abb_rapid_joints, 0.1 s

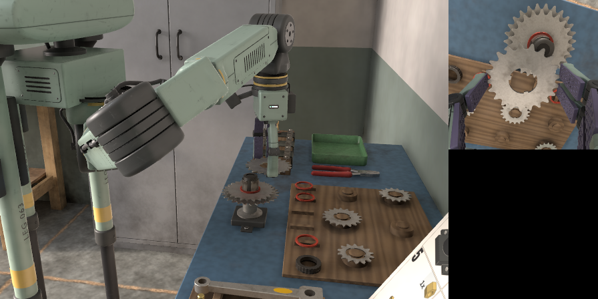R joints 54 108 -61 126 -58 101 -124, 542 83 135, 1 0 -100, -40 92 0, 86. Torso joints 573. Base. Camera 733 -738 459, -31 89 -34, 95 32 0
MoveAbsJ [54.0,107.8,-60.6,125.9,-58.3,101.5,-123.6], vmax, fine, tool0;
g_MoveTo 85.7;
Set_torso [573.3];
Set_base [0.0,0.0,0.0];

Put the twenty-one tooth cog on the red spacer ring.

MoveAbsJ [53.5,107.9,-59.0,128.8,-56.2,101.1,-122.1], vmax, fine, tool0;
g_MoveTo 75.9;
Set_base [-0.1,-0.1,0.0];
